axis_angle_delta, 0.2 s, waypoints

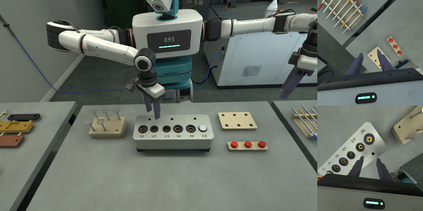R 396 -111 161, 1 1 -100, -82 -57 -2, 49. L 417 445 227, 0 0 -100, 78 -63 0, 55. Base. Camera 858 -93 664, -71 1 -71, 9 99 -7

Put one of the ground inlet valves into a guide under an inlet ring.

right position: -2.1 -4.9 0.1; rotation: -0.67 0.74 0.01 0.7
left position: 0.0 0.0 0.0; rotation: 0.80 -0.59 0.10 0.2
base: 0.0 0.0 0.0
